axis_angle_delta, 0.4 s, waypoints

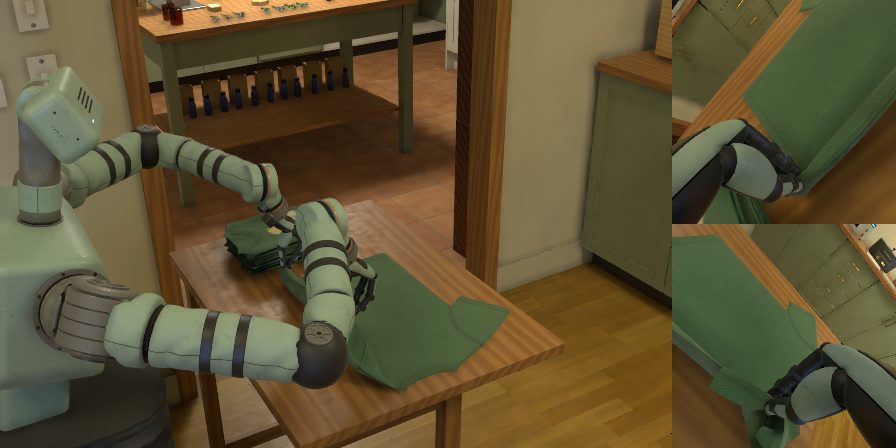R 541 -142 119, -21 1 -98, 98 -2 -21, 0, tips 13 30 105, 18 42 105, 3 41 105. L 549 159 62, -28 1 -96, -96 2 28, 0, tips 12 -29 105, 18 -41 105, 4 -40 105. Base. Camera -23 -1206 903, 40 79 -45, 88 -47 -5

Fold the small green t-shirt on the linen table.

right position: 1.0 0.0 -0.2; rotation: -0.03 0.57 0.82 1.8; thumb: 0.6 3.9 -2.4; index: -0.3 -2.6 -1.6; middle: 0.2 -1.3 -0.8
left position: 0.3 0.0 0.0; rotation: 0.14 0.99 -0.01 2.6; thumb: 0.6 -4.0 -2.4; index: -0.4 2.4 -1.4; middle: 0.1 1.2 -0.8
